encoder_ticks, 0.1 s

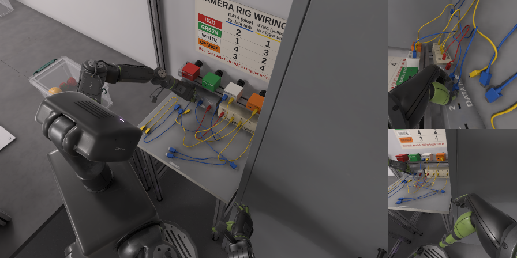R joints 54 81 -91 137 -144 21 -100, 310 -146 136, -14 61 -78, 98 22 0, 96, tips 15 -12 123, 21 106 124, 4 106 125, -13 107 122, -28 104 102. L joints 56 70 -85 74 145 -26 -125, 536 442 55, 57 18 -80, -34 94 -2, 2, tips 18 -37 123, 15 -62 125, 7 -46 62, -10 -43 56, -22 -42 51. Torso joints 473. Base. Camera 61 -356 1085, 30 50 -81, 85 -53 -1
2658,2971,1015,3609,414,2282,906,96,15,-12,123,21,106,124,4,106,125,-13,107,122,-28,104,102,2684,2845,1087,2889,3702,1756,624,2,18,-37,123,15,-62,125,7,-46,62,-10,-43,56,-22,-42,51,473,0,0,2048

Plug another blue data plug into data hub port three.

2659,2968,1015,3608,416,2284,905,96,15,-12,123,21,106,124,4,106,125,-13,107,122,-28,104,102,2680,2838,1097,2868,3708,1756,610,0,19,-66,110,22,-31,111,7,-46,62,-10,-44,56,-22,-42,50,473,0,0,2048
